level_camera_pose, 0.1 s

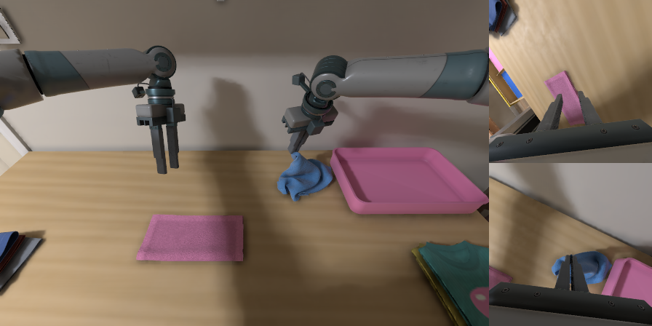R 154 419 529, -10 95 29, 95 0 32, 4. L -209 404 431, 0 90 -43, 35 40 85, 40. Base. Head 0 42. Camera 1315, 0 67 74, 100 0 0
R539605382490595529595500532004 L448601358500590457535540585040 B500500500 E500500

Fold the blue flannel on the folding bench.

R538604382490595530595501531000
